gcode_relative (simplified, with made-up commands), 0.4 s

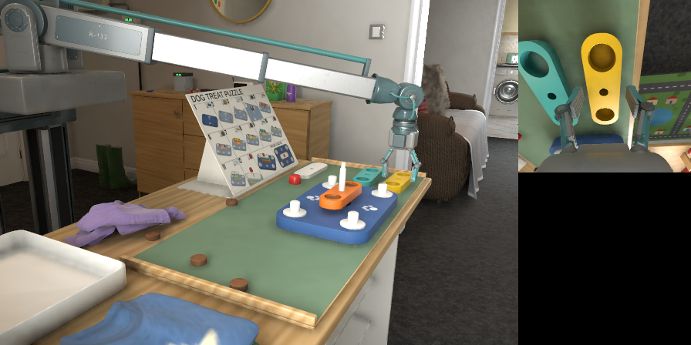R 936 451 37, 0 0 -100, 99 -10 0, 70. Camera 1121 -847 389, -42 87 -27, 90 44 1

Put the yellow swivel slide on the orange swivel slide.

G91 G1 X-0.1 Y-0.1 Z-6.0
